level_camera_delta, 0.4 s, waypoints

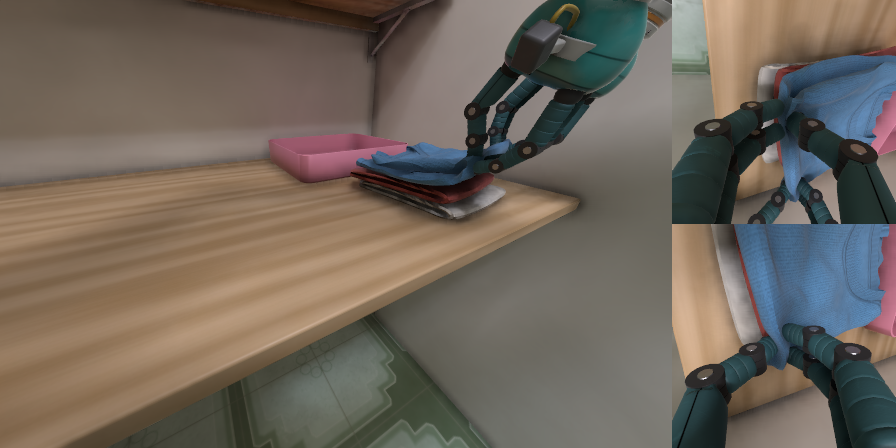R 271 58 384, -32 88 35, -50 -47 73, 2, tips 0 -13 147, 12 6 147, -12 7 148. L 186 60 295, -12 90 41, -53 -41 74, 0, tips 0 10 147, 12 -8 148, -12 -6 148. Base. Head 2 28. Camera 953, 0 47 88, 100 0 0

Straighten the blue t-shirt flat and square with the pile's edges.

R499503500500498501498t500521489i500485492m500481491 L502502496502497501500t500488495i500509497m500509496 B500500500 E500500
